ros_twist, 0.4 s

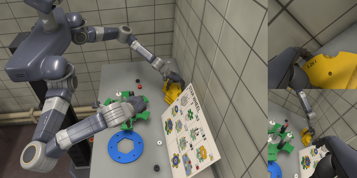R 370 -297 315, 10 19 -98, 46 86 21, 96, tips 15 -12 123, 24 106 124, 6 106 126, -10 40 66, -21 39 60. L 644 116 40, 1 0 -100, -100 -1 -1, 79, tips 15 -1 125, 24 -94 126, 6 -95 125, -10 -40 65, -21 -39 59. Base. Camera 390 -835 974, -2 72 -69, 100 -5 -7

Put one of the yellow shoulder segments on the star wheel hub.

right_twist: {linear: {x: 0.000, y: 0.000, z: 0.000}, angular: {x: 0.00, y: 0.00, z: 0.00}}
right_gripper: {position: 0.096}
right_thumb: {thumb_x: 0.000, thumb_y: 0.000, thumb_z: 0.000}
right_index: {index_x: 0.000, index_y: 0.000, index_z: 0.000}
right_middle: {middle_x: 0.000, middle_y: 0.000, middle_z: 0.000}
right_ring: {ring_x: 0.000, ring_y: 0.000, ring_z: 0.000}
right_little: {little_x: 0.000, little_y: 0.000, little_z: 0.000}
left_twist: {linear: {x: 0.001, y: -0.001, z: 0.011}, angular: {x: 0.00, y: 0.00, z: 0.00}}
left_gripper: {position: 0.063}
left_thumb: {thumb_x: 0.005, thumb_y: -0.037, thumb_z: -0.011}
left_index: {index_x: -0.002, index_y: 0.024, index_z: -0.002}
left_middle: {middle_x: 0.000, middle_y: 0.024, middle_z: -0.005}
left_ring: {ring_x: 0.000, ring_y: 0.000, ring_z: -0.006}
left_little: {little_x: 0.001, little_y: -0.001, little_z: -0.006}
cmd_vel: {linear: {x: 0.000, y: 0.000}, angular: {z: 0.000}}
